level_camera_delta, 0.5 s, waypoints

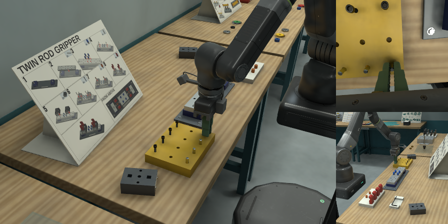R 121 570 804, 0 100 0, 46 0 89, 7. Base. Camera 616, 1 53 85, 100 -1 0

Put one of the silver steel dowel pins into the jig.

R497468525500500500493 B500500500
